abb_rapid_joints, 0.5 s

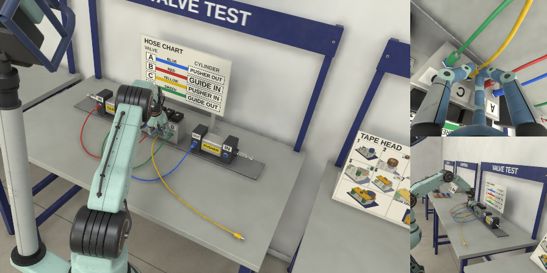R joints -23 50 66 -11 39 -76, 652 262 71, 32 5 -95, -27 96 -3, 8, tips 0 -16 149, 4 7 145, -9 8 147. Torso joints 291. Base. Camera -432 -418 1032, 74 31 -60, 46 -88 11
MoveAbsJ [-22.9,50.1,66.3,-10.6,39.5,-76.2], vmax, fine, tool0;
g_MoveTo 7.6;
Set_thumb [0.0,-15.5,149.0];
Set_index [3.8,7.5,144.6];
Set_middle [-8.6,7.6,146.7];
Set_torso [290.8];
Set_base [0.0,0.0,0.0];

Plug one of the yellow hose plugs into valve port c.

MoveAbsJ [-22.4,52.4,62.0,-9.8,41.1,-77.7], vmax, fine, tool0;
g_MoveTo 0.0;
Set_thumb [0.0,1.3,137.5];
Set_index [3.7,-10.4,141.3];
Set_middle [-2.4,1.5,142.9];
Set_base [0.0,0.1,0.0];
